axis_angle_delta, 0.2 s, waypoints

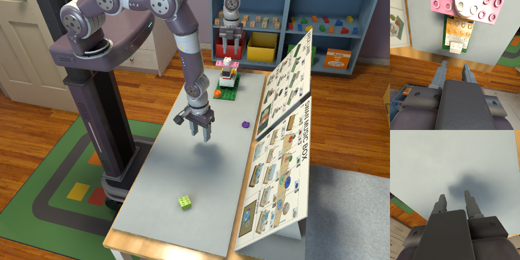R 427 -221 75, 1 1 -100, 93 -37 0, 46. L 437 258 144, -1 0 -100, -100 -4 1, 39. Base. Camera 674 -967 873, -24 67 -70, 96 28 -6

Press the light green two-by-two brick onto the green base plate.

right position: 0.2 -6.9 -0.2; rotation: -0.06 0.03 -1.00 8.7
left rotation: 0.96 0.26 0.02 0.1
base: 0.0 0.0 0.0
